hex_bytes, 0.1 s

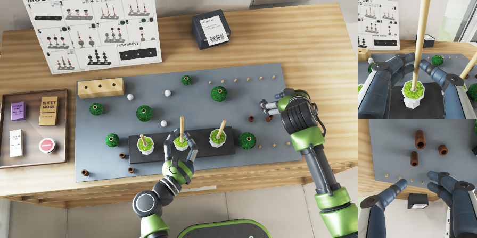R 305 977 405, -29 86 41, -83 0 -56, 34, tips 0 -26 145, 12 25 147, -12 25 147. L 3 920 269, 10 14 98, 100 -2 -10, 5, tips 0 11 145, 12 -10 147, -12 -12 146. Camera 1082, -1 94 33, 100 1 0

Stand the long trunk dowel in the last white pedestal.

800800800800800800B988008008008008008008008008007EF7FE802800800800FFF800800800800800800800800800
